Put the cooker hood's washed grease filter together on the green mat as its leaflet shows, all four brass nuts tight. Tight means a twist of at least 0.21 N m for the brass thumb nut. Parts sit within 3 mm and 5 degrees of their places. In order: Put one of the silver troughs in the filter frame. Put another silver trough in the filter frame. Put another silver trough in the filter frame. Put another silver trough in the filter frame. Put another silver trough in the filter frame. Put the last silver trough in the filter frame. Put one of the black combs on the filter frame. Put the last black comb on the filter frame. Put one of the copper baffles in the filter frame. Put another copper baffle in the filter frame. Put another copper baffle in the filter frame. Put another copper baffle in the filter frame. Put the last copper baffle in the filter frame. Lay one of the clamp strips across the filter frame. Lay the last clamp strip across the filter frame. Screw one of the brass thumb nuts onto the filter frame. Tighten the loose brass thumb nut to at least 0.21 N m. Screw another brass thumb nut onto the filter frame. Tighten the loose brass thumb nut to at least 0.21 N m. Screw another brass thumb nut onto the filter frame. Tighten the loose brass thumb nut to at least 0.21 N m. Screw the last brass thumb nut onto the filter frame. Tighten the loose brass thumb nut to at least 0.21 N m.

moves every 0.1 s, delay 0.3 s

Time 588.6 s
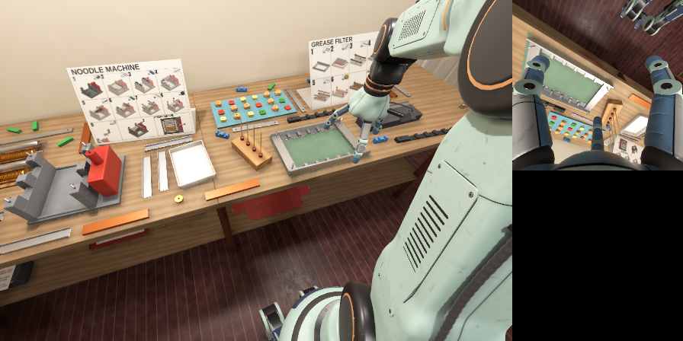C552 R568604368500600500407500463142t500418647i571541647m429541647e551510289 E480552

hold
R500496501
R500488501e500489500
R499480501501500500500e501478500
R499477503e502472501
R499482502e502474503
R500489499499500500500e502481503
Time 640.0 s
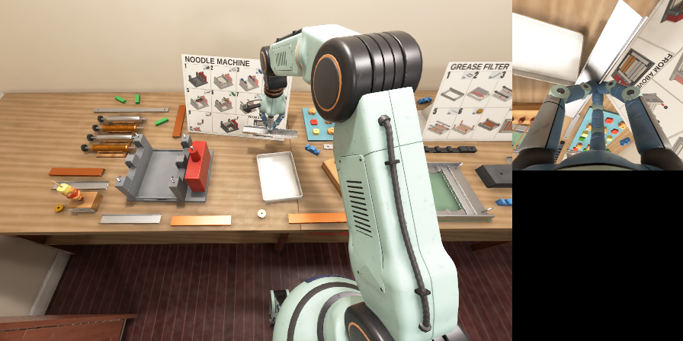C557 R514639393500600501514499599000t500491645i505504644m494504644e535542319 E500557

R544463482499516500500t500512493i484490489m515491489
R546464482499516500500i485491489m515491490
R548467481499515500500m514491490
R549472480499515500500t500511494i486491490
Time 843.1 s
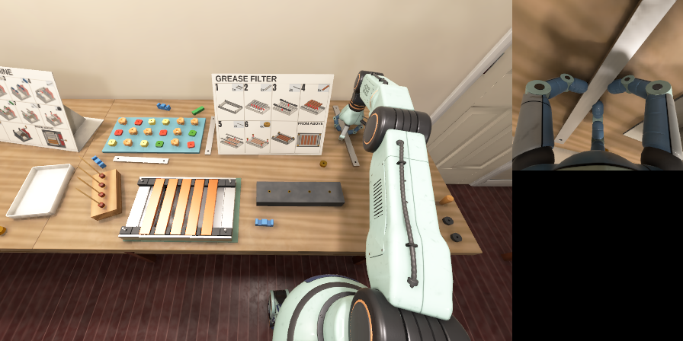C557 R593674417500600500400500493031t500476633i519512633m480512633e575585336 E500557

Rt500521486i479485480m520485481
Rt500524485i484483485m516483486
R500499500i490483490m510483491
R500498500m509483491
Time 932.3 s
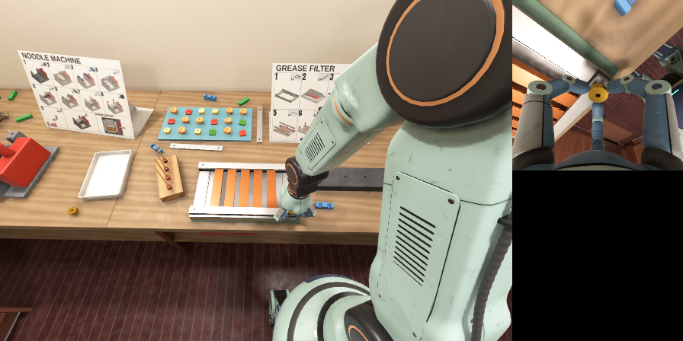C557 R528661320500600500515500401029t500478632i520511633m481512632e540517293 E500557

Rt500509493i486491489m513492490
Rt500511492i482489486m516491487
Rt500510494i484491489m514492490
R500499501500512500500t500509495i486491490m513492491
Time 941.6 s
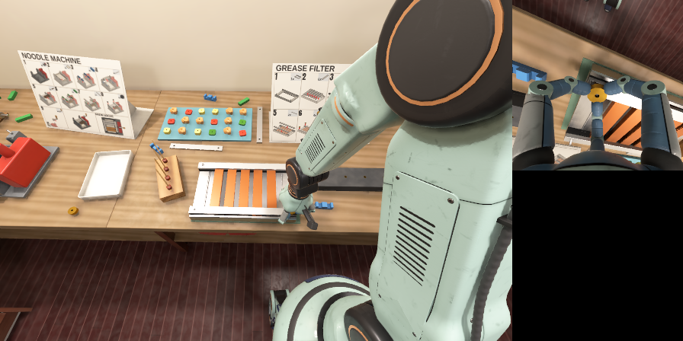C557 R528662320499600501403499523021t500481632i516509632m484508631e540517293 E500557

R499499499499555500500i486493491
R499499499499556500500
R499499499500555500500
R499499499500555500500
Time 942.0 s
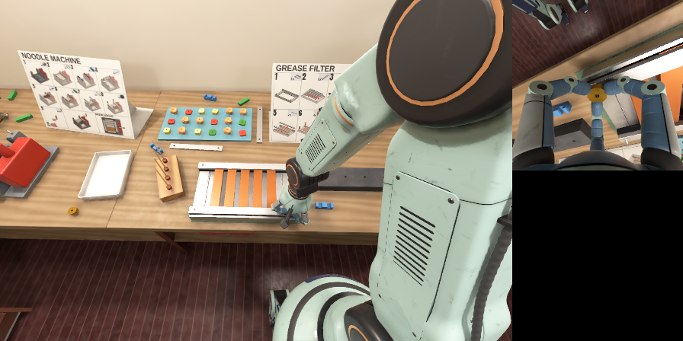C557 R528662320499600501451499587021t500481632i516509632m484508631e540517293 E500557

R499499500500555500500
R499499500500554500500
R499499500500555500500
R499499500500554500500
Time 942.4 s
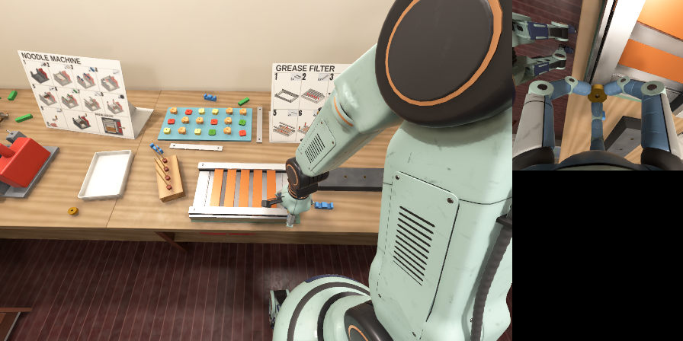C557 R528662320500600500532500595021t500481631i516509632m483509631e540517293 E500557

R499499500500554500500
R499499500500555500500
R499499500500555500500
R499499500500555500500
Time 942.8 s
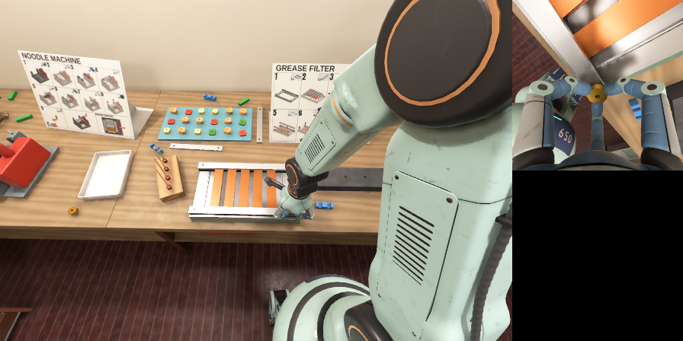C557 R528662320500600500587500550021t500481631i516509632m483509631e540517293 E500557

R499499500500555500500t500507495i487493491m514495492
R499499500500551500500
R499499500501531500500
R499499500501511500500
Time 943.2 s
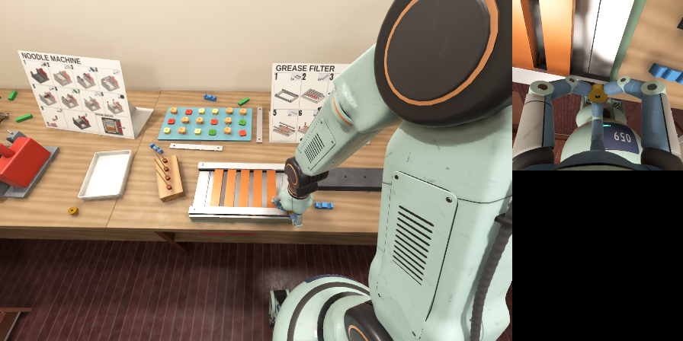C557 R528662320500600500592500461021t500482631i516509632m484509631e540517293 E500557

R499499500500502500500
hold
hold
R499499500501496500500t500506496i488495493m510495494
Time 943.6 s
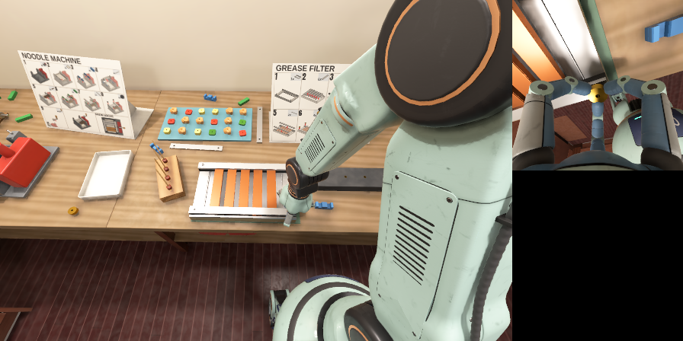C557 R528662320500600500562500422021t500481631i517509632m484510631e540517293 E500557

R499499500501489500500t500502499i496498498m504498498
R499499500500471500500t500499500i501500500m499501500
R499499500500454500500t500497500i503501500m497502500
R500499500500446500500t500495500i504502500m496503500
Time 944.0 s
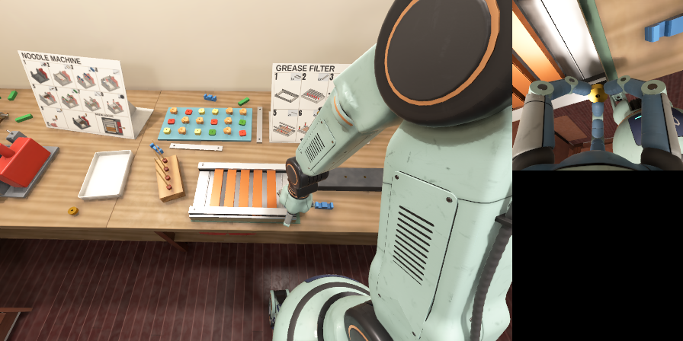C557 R528662320500600500563500423021t500481631i517509632m484509631e540517293 E500557

R500500500500446500500t500494500i505503499m494503500
R500500500500446500500i503503500m496502501
R500500500500447500500
R500500500500447500500t500499501
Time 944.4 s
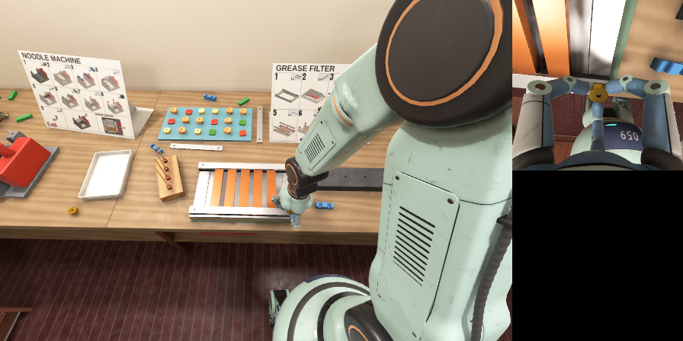C557 R528661320500600500592500461027t500479632i519510632m482511631e540517293 E500557

R500500500500445500500
R500500500500445501500
R500500500500445501500
R500500500500445500500
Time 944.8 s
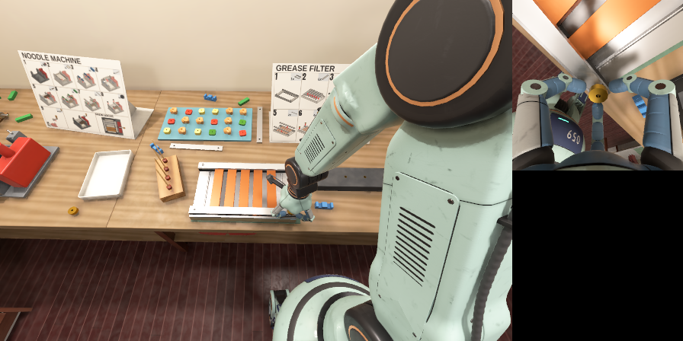C557 R528661320500600500592500540036t500474632i523513632m478513632e540517293 E500557

R500500500500447500500
R500500500500446500500
R500500500500446500500
R500500500500446500500
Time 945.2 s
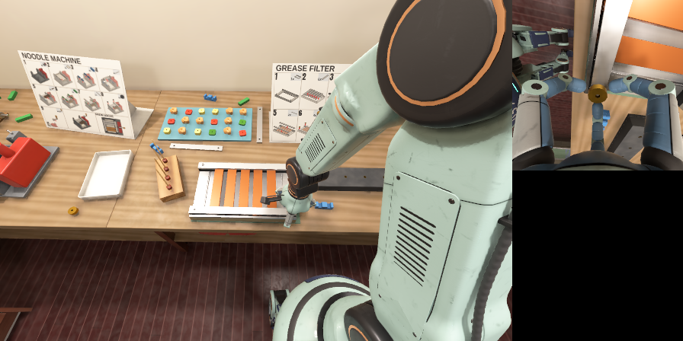C557 R528661320499600500523500597037t500473633i523513632m478513632e540517293 E500557

R500500500500447500500
R500500500500447500500
R500500500500446500500
R500500500500445500500
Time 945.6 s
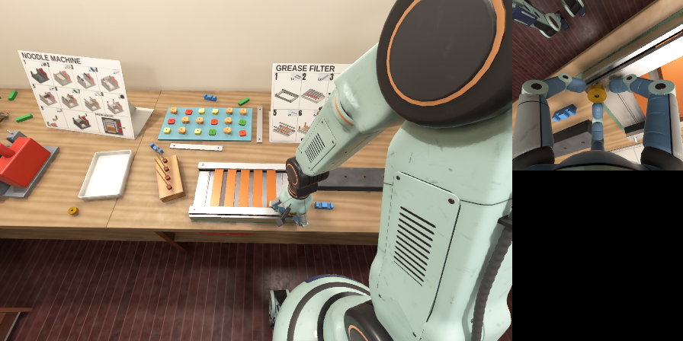C557 R528661320499600500445500583037t500473633i523513632m478513632e540517293 E500557

R500500500500445500500
R500500500500446500500
R500500500500445500500
R500500500501446500500
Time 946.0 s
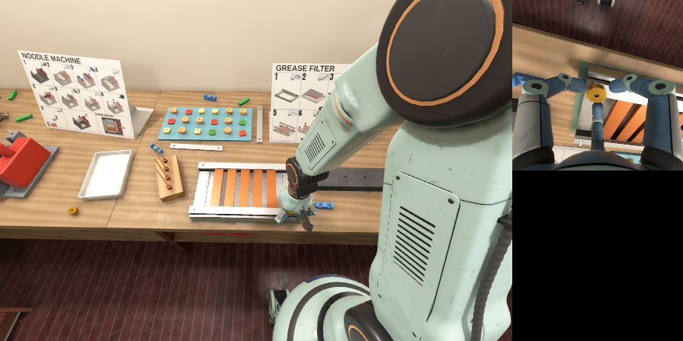C557 R528661320499600500401500517037t500473633i523513632m478513632e540517293 E500557

R500500500501447500500
R500500500500446500500
R500500500500445500500
R500500500500445500500
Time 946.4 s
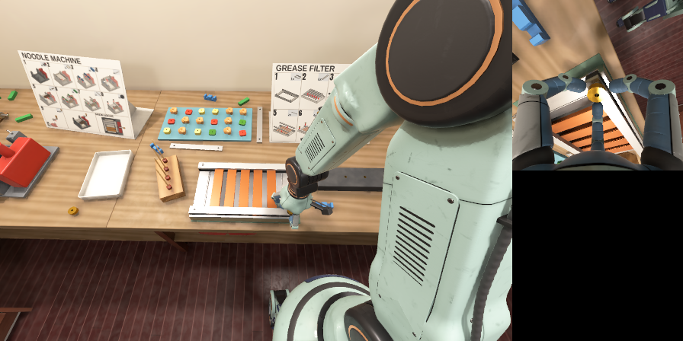C557 R528661320500600500420500440037t500473633i523513632m478513632e540517293 E500557

R500500500500449500500
R500500500500468500500
hold
hold
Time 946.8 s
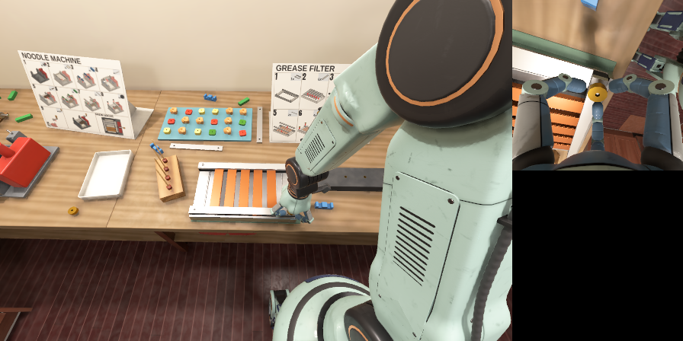C557 R528661320500600500479500402037t500473633i523513632m478513632e540517293 E500557

hold
R500500500500500500500t500513500i490494501m510494501
hold
Rt500502499i498499499m502499499
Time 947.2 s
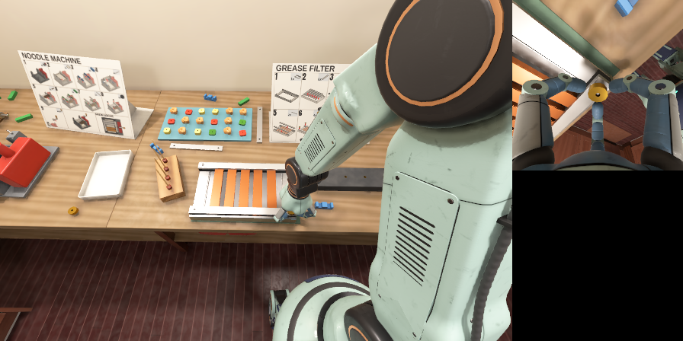C557 R528661320500600500517500401037t500473633i523513632m478513632e540517293 E500557

R500501500t500503495i492495493m506497494
Rt500512489i482489483m516491484
Rt500517488i478487480m520488482
R500499500500511500500t500513491i481490485m517490487
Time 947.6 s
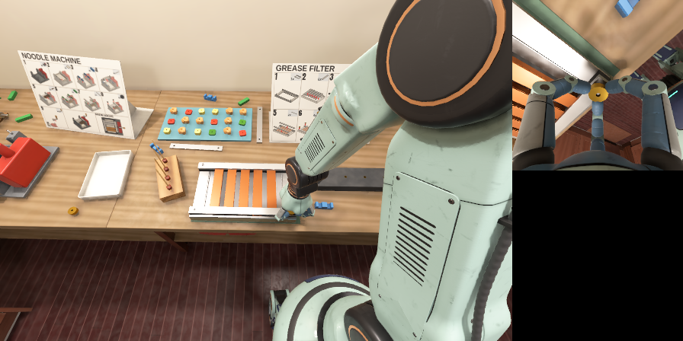C557 R528661320500600500517500401024t500480634i518511634m483510634e540517293 E500557

R500498500500531500500t500512493i483491488m515491489
R499498500500546500500
R499498500500550500500t500513492i482491486m517490487
R500499500500551499500t500515490i479489483m519489484
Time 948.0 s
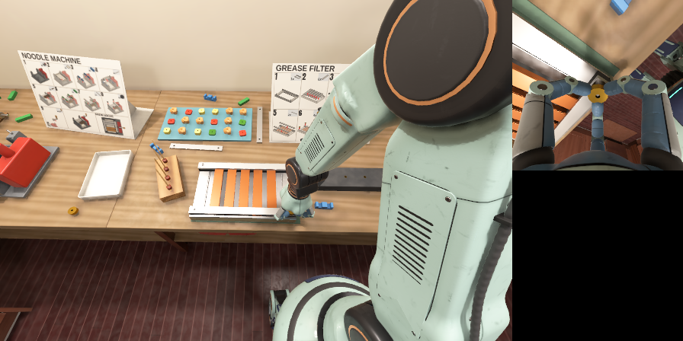C557 R528662320500600500504500400021t500481631i517509631m485509630e540517294 E500557

R499499500500551499500t500517488i477488480m521487481
R499498500500550500500t500517487i476488479m522487480
R499498500500550500500m522487480
R499498500500550499500
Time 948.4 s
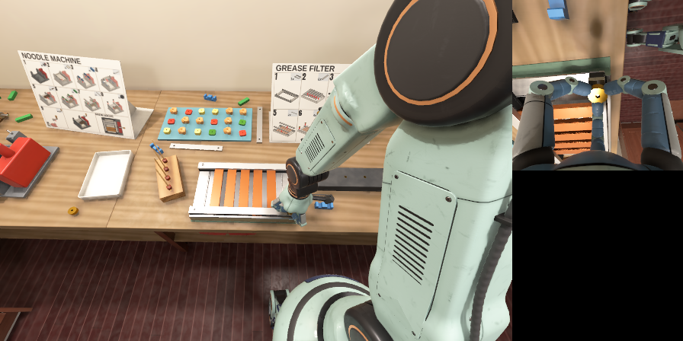C557 R528662320499600500443500418021t500482631i517509631m484509631e540517294 E500557

R499498500499551499500
R499498500499550500500
R499498500500550500500
R499498500500550500500
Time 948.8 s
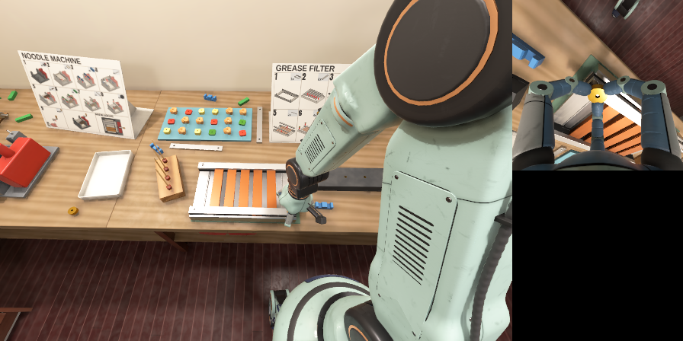C557 R528662320500600501401500489020t500482631i516508631m484509631e540517293 E500557

R499498500499550500500
R499498500499549500500
R499498500499550500500
R499498500499550500500
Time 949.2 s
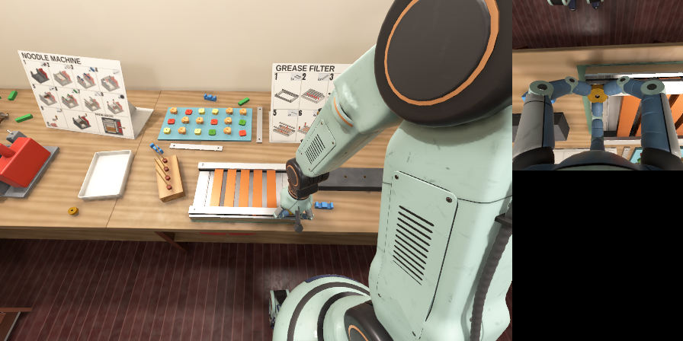C557 R528662320499600501420499560020t500482631i516508631m484509631e540517293 E500557

R499498500499551500500
R499498500500550500500
R499498500500551500500
R499498500500540500500
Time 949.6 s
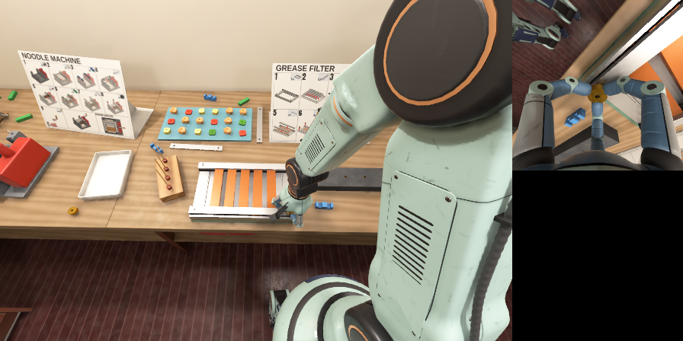C557 R528662320500600500483500599020t500482631i516508631m484509631e540517294 E500557

R499498500500518501500
hold
hold
R499498500500516500500
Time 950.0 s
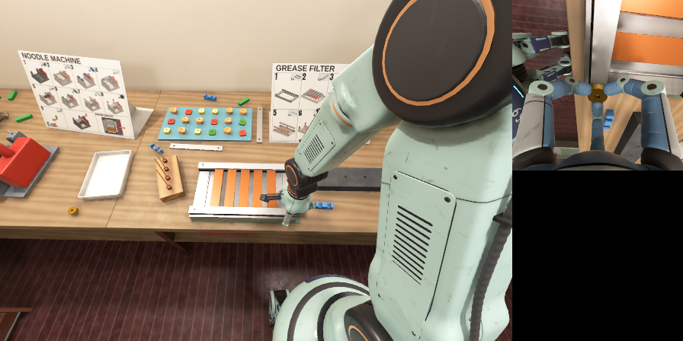C557 R528662320500600500544500590020t500482631i516509631m484509631e540517294 E500557

R499498500500533500500
R499498500500540501500
R499498500500537501500
R499498500500523500500
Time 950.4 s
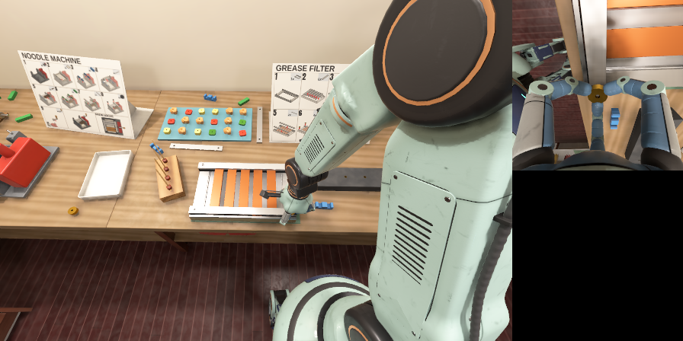C557 R528662320500600500553500585020t500482631i516509631m484509631e540517294 E500557

hold
R499498500501502501500t500517487i476489479m522485480
hold
hold
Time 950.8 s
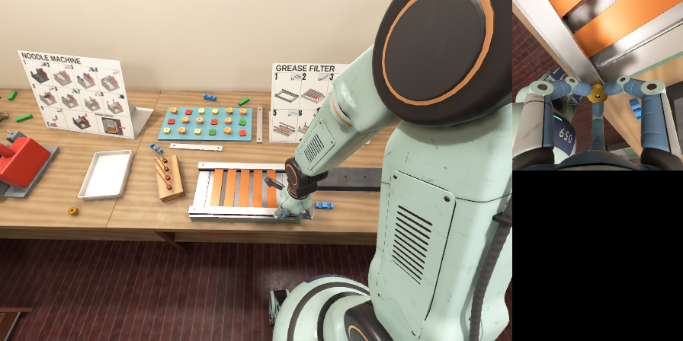C557 R528662320500600499587500549020t500482631i516508631m484510631e540517294 E500557

R499498500500517500500
R499498500500534500500
R499498500501540500500
R499498500501537500500i475490479
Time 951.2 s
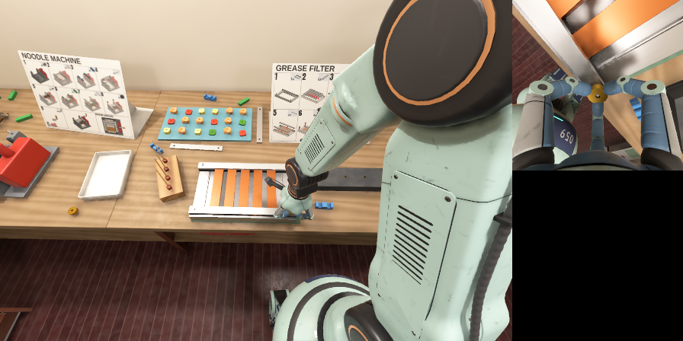C557 R528662320500600500589500545020t500482631i516508631m484510631e540517294 E500557

R499498500501523501500
R499498501501509501500i473493478m520482480
hold
Ri472495478m520480479
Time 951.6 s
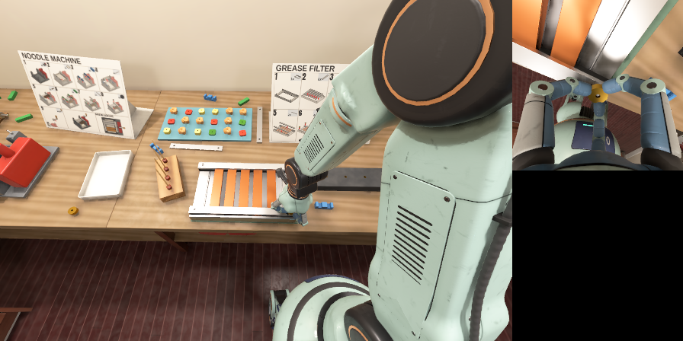C557 R528662320500600499600500494021t500482631i518505631m486512631e540517294 E500557

Rt500513491i478493484m517487486
R499499501t500505497i491498496m506494496
Rt500499500i501500500m499500500
R499500501t500497500i502501500m498501500
Rt500495500i504502500m496502500
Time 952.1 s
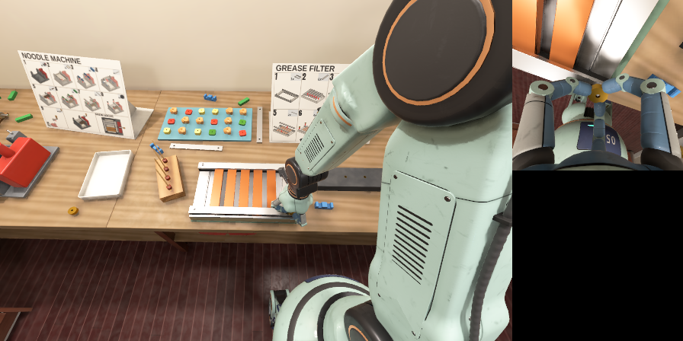C557 R528662320500600499600500491021t500482631i518505631m486512631e540517294 E500557

R500499500t500494500i503505500m494501500
R500496499t500496501m493500501
R500492499i500504501m497499501
R500489500m499499501
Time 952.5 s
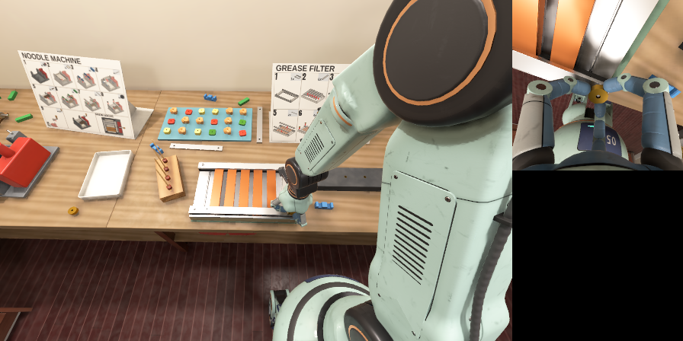C557 R528662320500600500600500491027t500479631i521506632m483514631e540517294 E500557

R500483500
R500477500
R500479500m500499500
R500484500
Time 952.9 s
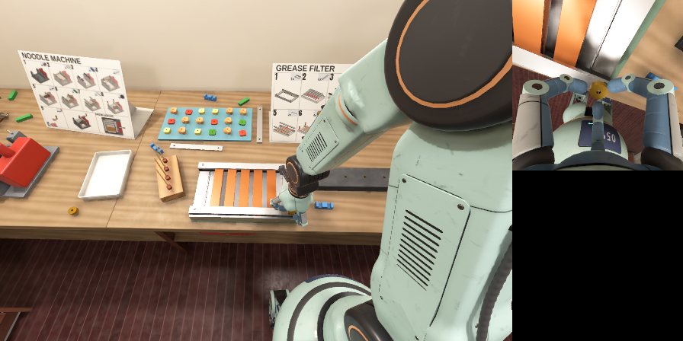C557 R528659320500600500600500491035t500475632i522512632m478513632e541515291 E500557

R500491500
R500497500
hold
hold
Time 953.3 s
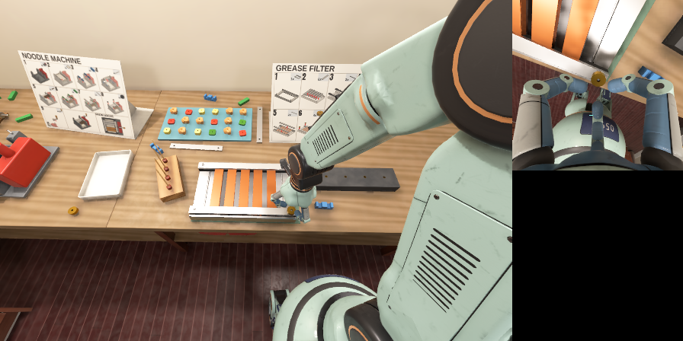C557 R528650320499600501600501491034t500475632i522512633m478513632e544511282 E500557

R500488500500498500500
R500475500500494500500
R500472500500489499500
R500477500499486499500
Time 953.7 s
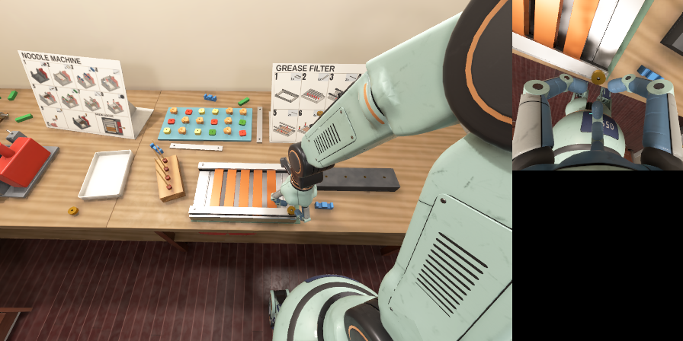C557 R528649320500600500600500491034t500475632i522512633m478512632e544510281 E500557

R500487500499490500500
hold
hold
hold
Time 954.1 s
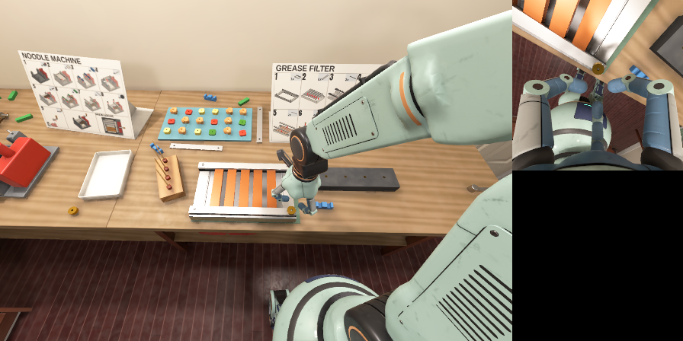C557 R528639320500600500600500506034t500475632i522512633m478512632e547506272 E500557

hold
B501498500
B502494500
B504490500
B505485499
